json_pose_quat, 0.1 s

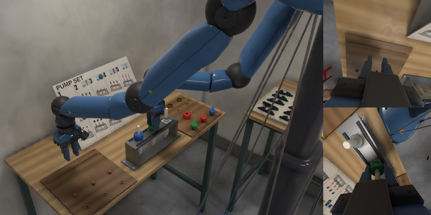R 431 81 931, -1 1 -100, -93 36 1, 38. L 573 394 888, 0 0 -100, 0 -100 0, 30. Base. Camera -261 859 1710, 53 -64 -55, -76 -65 2
{"right": {"position": [0.431, 0.081, 0.931], "rotation": [0.002, 0.566, -0.825, -0.005], "gripper": 0.038}, "left": {"position": [0.573, 0.394, 0.888], "rotation": [0.001, 1.000, -0.002, 0.001], "gripper": 0.030}, "base": [0.000, 0.000, 0.000]}

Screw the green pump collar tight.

{"right": {"rotation": [0.002, 0.567, -0.824, -0.005], "gripper": 0.056}, "left": {"position": [0.573, 0.394, 0.887]}}
